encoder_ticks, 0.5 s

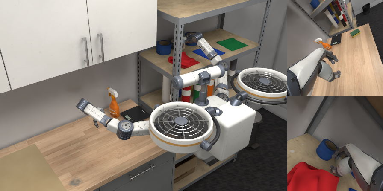R joints 115 46 -77 57 75 -64 12, 631 -325 1377, 43 -1 -91, 91 -1 43, 27, tips 15 26 124, 24 67 125, 6 68 125, -10 40 66, -22 39 59. L joints 114 76 -97 55 122 -99 -74, 399 458 1183, 0 -1 -100, -50 87 -1, 31, tips 15 -24 124, 24 -70 125, 6 -70 125, -10 -41 66, -21 -39 59. Torso joints 671. Camera -921 1076 2326, 68 -48 -55, -58 -81 0
3355,2573,1167,2702,2905,1319,2187,27,15,26,124,24,67,125,6,68,125,-10,40,66,-22,39,59,3348,2916,946,2672,3440,921,1209,31,15,-24,124,24,-70,125,6,-70,125,-10,-41,66,-21,-39,59,671

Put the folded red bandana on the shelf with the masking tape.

3457,2687,1166,2837,2973,1094,2194,27,15,26,124,24,67,125,6,67,125,-10,41,65,-21,40,58,3347,2918,946,2674,3440,922,1209,31,15,-23,124,24,-70,125,6,-70,125,-10,-41,66,-21,-39,60,672
